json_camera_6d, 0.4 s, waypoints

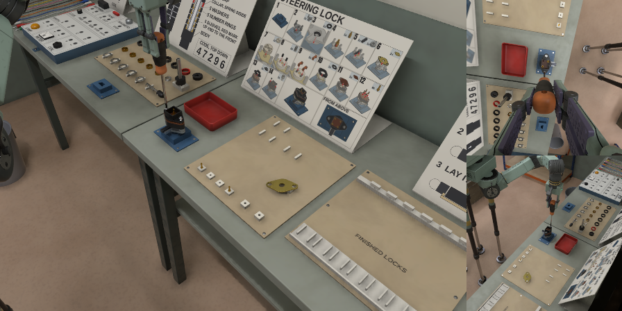R -173 -258 905, 0 73 68, -64 52 -56, 31. Base. Camera 682, 0 -73 -68
{"arm": {"position": [-0.173, -0.258, 0.905], "rotation": [0.769, 0.435, -0.468, -0.639, 0.523, -0.564], "gripper": 0.031}, "base": [0.000, 0.000, 0.000]}

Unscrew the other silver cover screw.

{"arm": {"position": [-0.173, -0.258, 0.904], "rotation": [-0.078, 0.677, -0.732, -0.997, -0.053, 0.058], "gripper": 0.022}, "base": [0.000, 0.000, 0.000]}
